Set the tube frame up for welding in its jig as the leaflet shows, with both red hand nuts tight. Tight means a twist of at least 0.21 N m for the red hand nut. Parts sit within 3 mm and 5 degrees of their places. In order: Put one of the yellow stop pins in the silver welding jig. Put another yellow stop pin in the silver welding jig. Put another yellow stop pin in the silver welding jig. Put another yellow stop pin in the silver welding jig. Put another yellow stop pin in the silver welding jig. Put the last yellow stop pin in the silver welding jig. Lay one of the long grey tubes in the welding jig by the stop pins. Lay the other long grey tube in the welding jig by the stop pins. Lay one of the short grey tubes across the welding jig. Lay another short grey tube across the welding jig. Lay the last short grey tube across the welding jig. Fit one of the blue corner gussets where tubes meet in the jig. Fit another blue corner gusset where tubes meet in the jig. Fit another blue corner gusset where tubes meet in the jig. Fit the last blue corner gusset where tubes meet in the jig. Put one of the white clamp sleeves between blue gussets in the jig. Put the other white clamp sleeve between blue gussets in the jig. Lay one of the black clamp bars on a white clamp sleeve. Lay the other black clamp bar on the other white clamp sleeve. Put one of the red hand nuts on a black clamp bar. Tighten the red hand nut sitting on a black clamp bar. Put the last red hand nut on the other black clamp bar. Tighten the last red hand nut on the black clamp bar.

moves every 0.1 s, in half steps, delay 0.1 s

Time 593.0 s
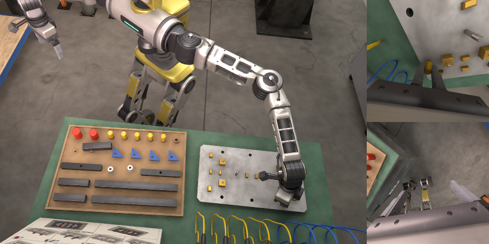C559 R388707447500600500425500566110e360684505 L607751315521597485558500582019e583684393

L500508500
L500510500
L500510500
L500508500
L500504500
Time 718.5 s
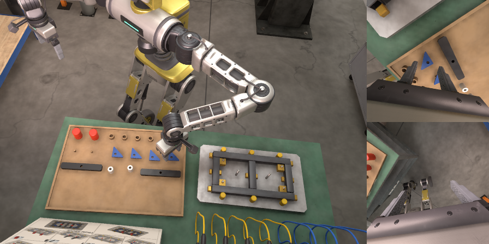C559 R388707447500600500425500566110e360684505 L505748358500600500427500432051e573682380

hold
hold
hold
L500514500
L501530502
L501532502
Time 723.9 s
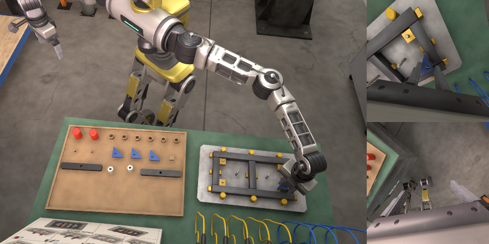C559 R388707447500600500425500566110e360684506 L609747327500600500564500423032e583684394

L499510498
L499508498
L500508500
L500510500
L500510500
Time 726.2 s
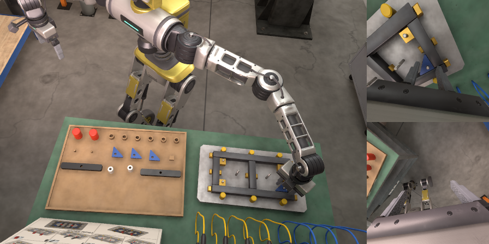C559 R388707447500600500425500566110e360684506 L608750327500600500564500423042e583685394

L484462503500502500500
L459460510500516500500
L433466519500528500504
L413478525500534500500e519500548
L399490527500536500497e515506541
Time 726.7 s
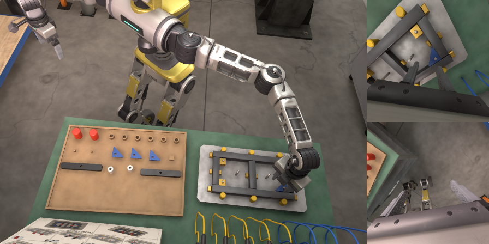C559 R388707447500600500425500566110e360684506 L598741329500600500553500415046e587683402

L393498527501536502500
L391500525501538502500
L393502525501538502500
L392502523501538502500e499502496
L393502525501538502500e497504490
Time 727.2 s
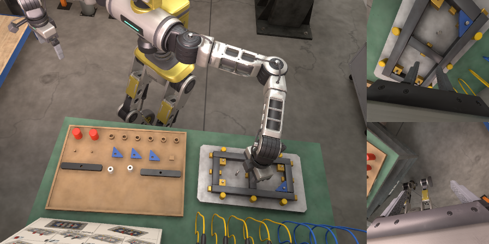C559 R388707447500600500425500566110e360684506 L573741336500600499525499403043e589683407

L393502525503538501503e495502483
L393502525503538501500e489500470
L394502522501538502500e487500466
L396502522500538500500e483496457
L396500524500538500500e479496452
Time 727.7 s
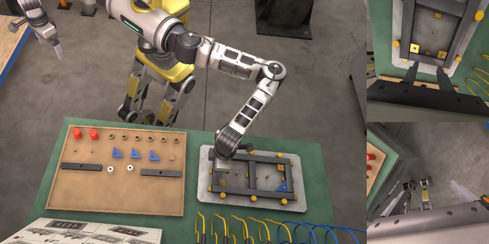C559 R388707447500600500425500566110e360684506 L544741342500600500489500401046e587683401

L395500526501538502500e473494446
L393500527501538502504e465496440
L391498527500538500500
L393498525500538500500
L393502527501536502500
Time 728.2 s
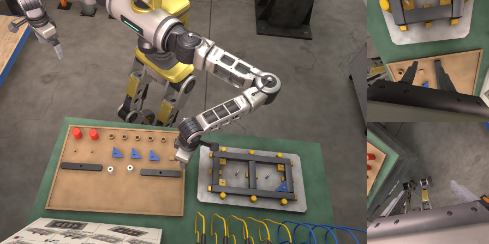C559 R388707447500600500425500566110e360684506 L515741350500600500455500411050e578682386

L398506527501536502500
L409514524500536500500
L424522517500532500503
L451530511501520502500
L475532506501508502495
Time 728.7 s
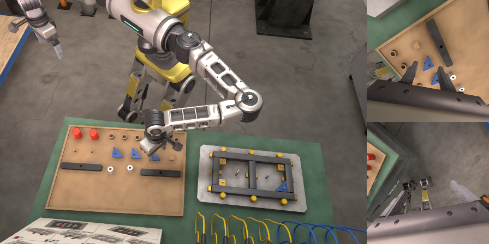C559 R388707447500600500425500566110e360684506 L490744356500600500429500430053e561681368

L492520502
hold
L500500500
hold
hold
hold
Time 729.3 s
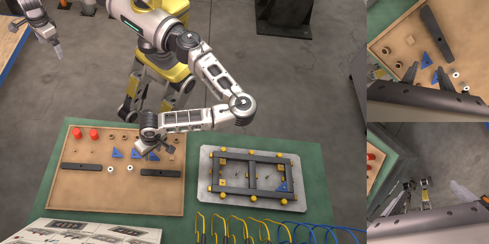C559 R388707447500600500425500566110e360684506 L487748357500600500426500433048e558682366

L502516499
L504532499
L504534499e497500497
L500524500
L497516499
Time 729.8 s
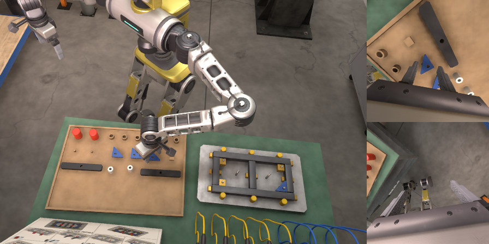C559 R388707447500600500425500566110e360684506 L487754357500600500426500433048e558683366

L498512501
L498508501500498500500
hold
L500500500
L500498500500500500460
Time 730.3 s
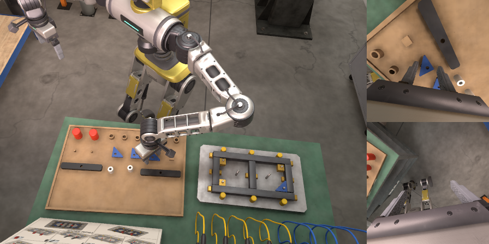C559 R388707447500600500425500566110e360684506 L487756357500600500427500432048e557683366

L500498500500500500460
L500500500500500500464
hold
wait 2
L501480497
L505458496
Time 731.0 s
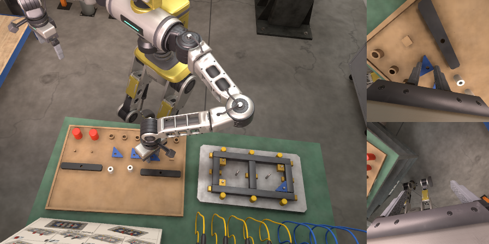C559 R388707447500600500425500566110e360684506 L487756357500600500427500432032e557683366

L523436493
L546428486500502500500
L571444474
L588468466
L596486464499502498500
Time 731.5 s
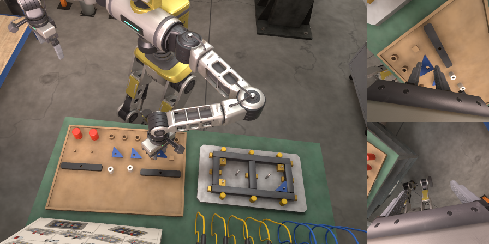C559 R388707447500600500425500566110e360684506 L496741354499600500426499433032e566681373

L598496464499504498500
L597502462
L599502461500502500500e535508552
L599502461e530512549
L599500463500502500500
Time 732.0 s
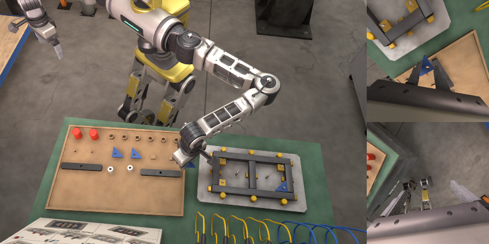C559 R388708447500600500425500566110e360684506 L522740343499600500425500434032e580682388

L599500463499502498500
L598506464499502498500
L584516468
L568524475e503506510
L538524486499502498500
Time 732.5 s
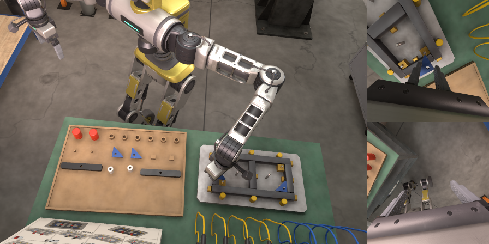C559 R388707447500600500425500566110e360684506 L548741333499600500424500435032e584682396

L511518495
L499516498
L500512500
L500508500
hold
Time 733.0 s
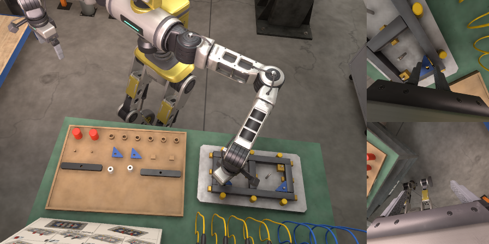C559 R388707447500600500425500566110e360684506 L552747332500600500423500436032e584683396

hold
hold
L501502502
L499506504
L499508504
L501506502
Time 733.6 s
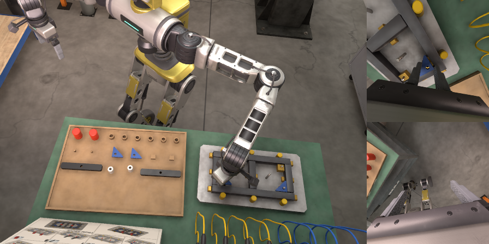C559 R388707447500600500425500566110e360684506 L552748332500600500423500436032e584683396

L500506500
L500510500
L500510500
L500508500
L498506501
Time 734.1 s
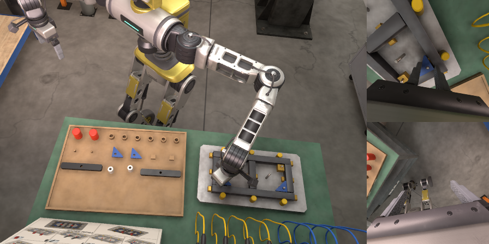C559 R388707447500600500425500566110e360684506 L552750332500600500423500436032e584683396

hold
hold
L500500500
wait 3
L500500500500500500515
L500500500500500500510
hold
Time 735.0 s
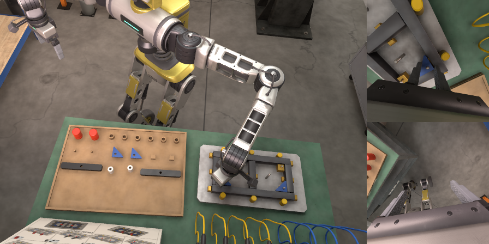C559 R388707447500600500425500566110e360684506 L552750332500600500423500436043e584683396

hold
L498494501
L496476501
L481460506
L450456513500498500500
